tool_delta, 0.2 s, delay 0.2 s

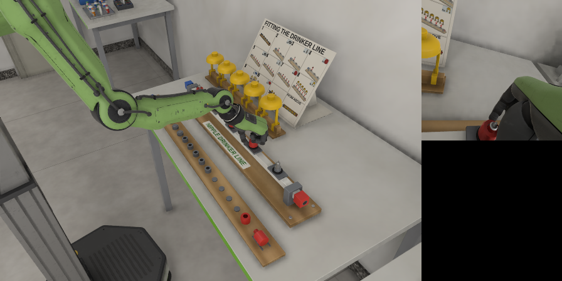R 92 688 826, 0 99 16, 100 0 -2, 19, tips 15 23 124, 15 71 126, 6 44 74, -10 40 66. Base. Camera 786, -4 63 77, 100 7 0

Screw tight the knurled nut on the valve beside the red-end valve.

R502499500502480474501t500501500i499500500m500500500r500500500 B500500500
